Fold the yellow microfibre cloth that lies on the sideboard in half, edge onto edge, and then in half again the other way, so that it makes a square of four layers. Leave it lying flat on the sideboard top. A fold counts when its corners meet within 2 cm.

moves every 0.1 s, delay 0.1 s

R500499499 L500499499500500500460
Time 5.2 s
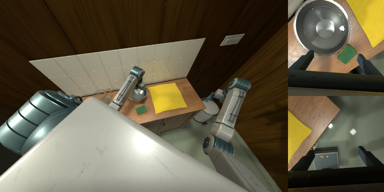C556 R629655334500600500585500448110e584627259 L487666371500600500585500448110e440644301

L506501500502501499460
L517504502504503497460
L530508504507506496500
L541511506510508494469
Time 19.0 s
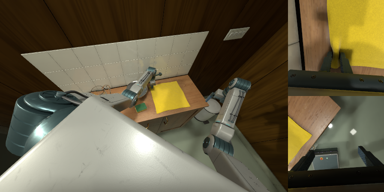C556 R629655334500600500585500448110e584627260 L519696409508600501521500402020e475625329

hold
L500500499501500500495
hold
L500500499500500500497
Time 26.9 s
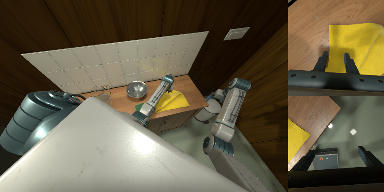C556 R629655334500600500585500448110e584627260 L551683386513596526589500454040e491636298

L511509525501485500500
L508506519500488499500
L504503511500493499500
hold
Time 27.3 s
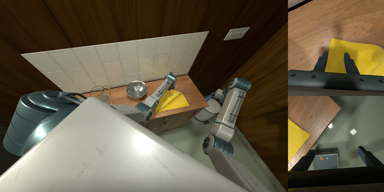C556 R629655334500600500585500448110e584627259 L555688396508596528596500473040e496629308

hold
hold
hold
hold
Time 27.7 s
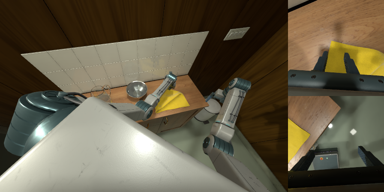C556 R629655334500600500585500448110e584627259 L556688397508596529597500475040e496628309

hold
L499500500
L499501501
L498503503
L498503503
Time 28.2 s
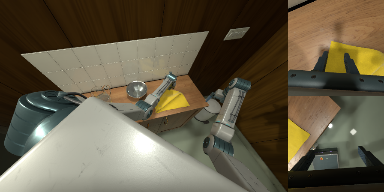C556 R629655334500600500585500448110e584627259 L556689398507596528597500475040e496628310

L497504503
L498504503500501500500
L498504503
L498504503
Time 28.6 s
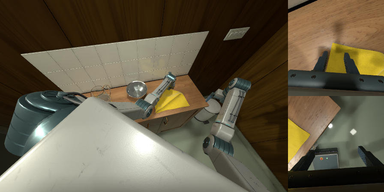C556 R629655334500600500585500448110e584627259 L555691399508596528597500475040e496627311

L497504503
L497504503
L498504502
L498504501
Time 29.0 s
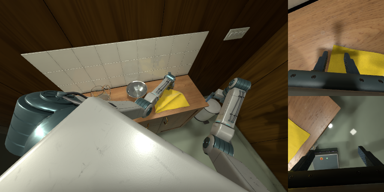C556 R629655334500600500585500448110e584627259 L555693400508596528597500474040e496627313

L499504500
L499504499
L499505499
L499505499
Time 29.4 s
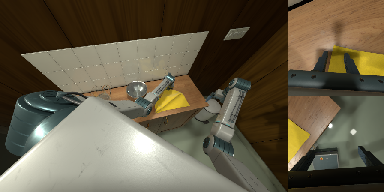C556 R629655334500600500585500448110e584627259 L555695400508596528597500474040e496626314

L499505500
L499505499
L499498499
hold
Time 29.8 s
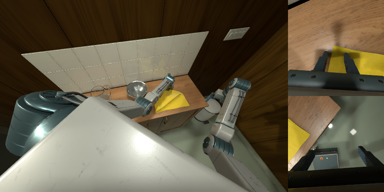C556 R629655334500600500585500448110e584628260 L555696401508595529597500474040e496626315

hold
hold
hold
hold
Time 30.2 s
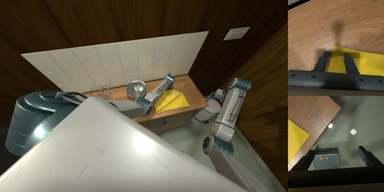C556 R629655334500600500585500448110e584627259 L555696401508596528597500474040e496626314

L499500499
L499501499500501501493
hold
hold
L499500499500500500500
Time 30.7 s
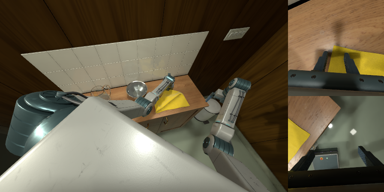C556 R629655334500600500585500448110e584627260 L555696401507596528597500474040e496626314

hold
L498500499500500500493
hold
L498500499500500500493
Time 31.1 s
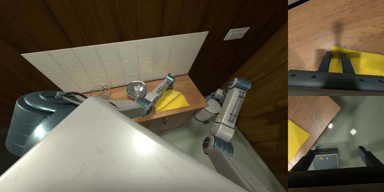C556 R629655334500600500585500448110e584627260 L555696401508596528596500474026e496626314

hold
L498500500500500500493
hold
L498500500500500501496
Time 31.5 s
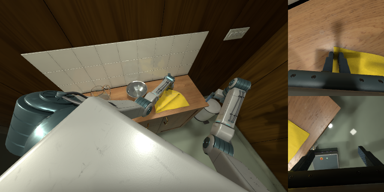C556 R629655334500600500585500448110e584627260 L555696401508596528597500474013e496626314

hold
L499500499500500500497
hold
L499500499500500500497
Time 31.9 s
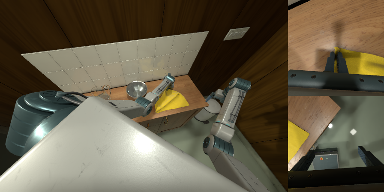C556 R629655334500600500585500448110e584627260 L555696401508596528597500474007e496626314

hold
hold
hold
hold
L498491498501501500504
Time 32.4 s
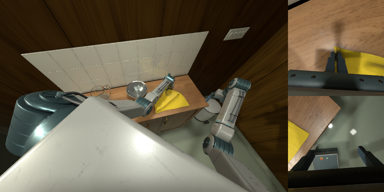C556 R629655334500600500585500448110e584627260 L555696401507596528597500474005e496626314

L498481496501503500500
L501468492502507499500
L505460487502511499500
L509460483502516499500
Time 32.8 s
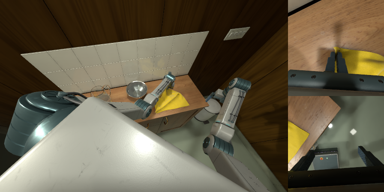C556 R629655333500600500585500448110e584627259 L555689399509595529595500469005e495628311

L513464481502519499500
L515472481502521498500
L516478481502522498500
L517482481502522498500
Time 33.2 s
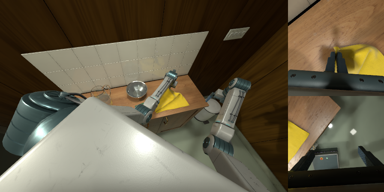C556 R629655334500600500585500448110e584627260 L559677393518594529585500448005e495631305

L517485482502521497500
L517488481502521497500
L517490481501521497500
L518491481501522497500
